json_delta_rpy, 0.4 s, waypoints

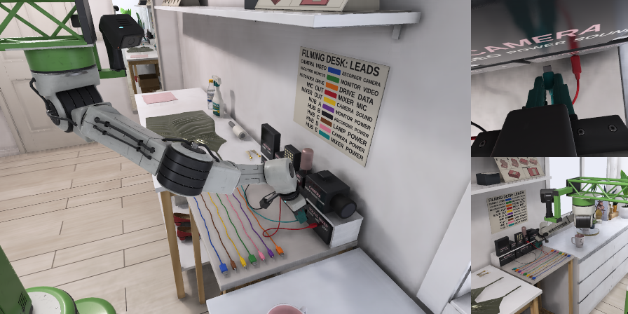R 935 -180 850, 42 0 -91, 0 -100 0, 15. Base. Camera 473 -799 1492, 30 82 -48, 94 -35 -1

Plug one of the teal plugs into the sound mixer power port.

{"arm": {"position": {"x": 2.2, "y": -0.6, "z": -0.7}, "rotation": {"roll": 0.0, "pitch": -0.1, "yaw": -0.1}, "grip": 0.00}, "base": {"forward": -0.2, "left": 0.0, "turn_left": 0.0}}
